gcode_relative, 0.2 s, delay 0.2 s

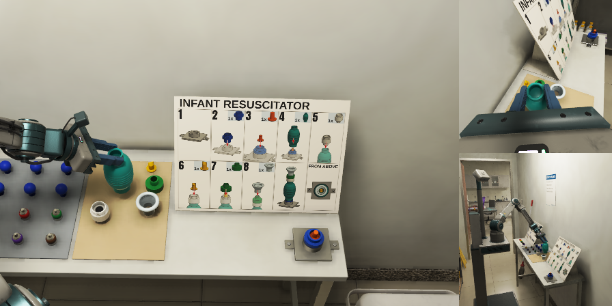R 568 -73 176, 35 -68 -65, -89 -45 -2, 34. Camera -250 -291 1188, 63 -4 -77, -2 -100 4

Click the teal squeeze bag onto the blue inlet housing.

G91 G1 X-8.3 Y-13.0 Z9.0 A-0.2 B-0.4 C-1.1 S24.3
